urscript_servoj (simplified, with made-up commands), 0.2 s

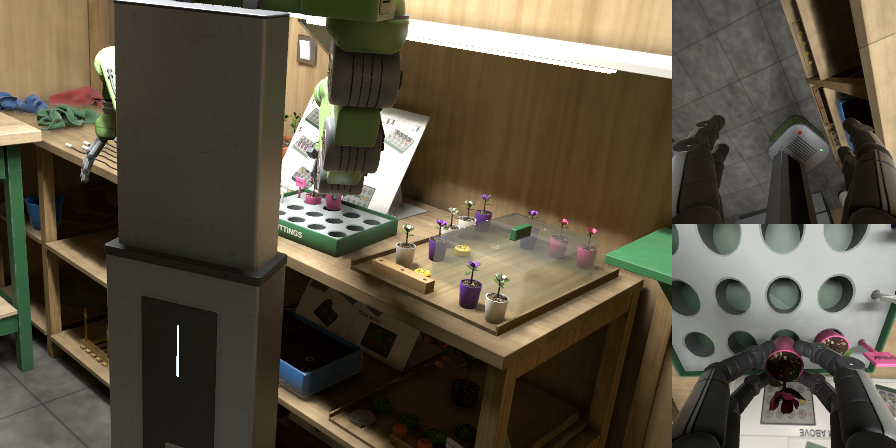R joints -24 30 16 72 114 149 71, 583 1 919, 11 -4 -99, 35 94 0, 18, tips 19 -17 146, 18 18 146, -18 19 146, -18 -18 146. L joints 46 -33 93 56 113 157 -164, 332 461 948, 0 0 -100, 64 -77 0, 126, tips 18 74 147, 18 -74 147, -18 -74 147, -18 74 147. Torso joints 707. Base. Camera -1144 -560 1473, 90 29 -33, 33 -94 8
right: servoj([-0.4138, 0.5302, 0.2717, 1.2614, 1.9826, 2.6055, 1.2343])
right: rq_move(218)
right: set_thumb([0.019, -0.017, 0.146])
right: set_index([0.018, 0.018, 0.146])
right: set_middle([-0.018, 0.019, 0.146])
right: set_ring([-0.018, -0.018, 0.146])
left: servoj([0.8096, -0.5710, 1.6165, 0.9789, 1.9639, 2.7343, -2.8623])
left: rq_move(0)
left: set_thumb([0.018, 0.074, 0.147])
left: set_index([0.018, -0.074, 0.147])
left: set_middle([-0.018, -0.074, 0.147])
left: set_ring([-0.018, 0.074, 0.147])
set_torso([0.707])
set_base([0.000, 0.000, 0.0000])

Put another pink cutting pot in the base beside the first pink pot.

right: servoj([-0.4147, 0.5286, 0.2589, 1.2684, 1.9984, 2.5874, 1.2510])
right: rq_move(247)
right: set_thumb([0.018, -0.007, 0.142])
right: set_index([0.020, 0.003, 0.141])
right: set_middle([-0.016, 0.005, 0.141])
right: set_ring([-0.016, -0.003, 0.140])
set_base([0.000, 0.000, -0.0003])
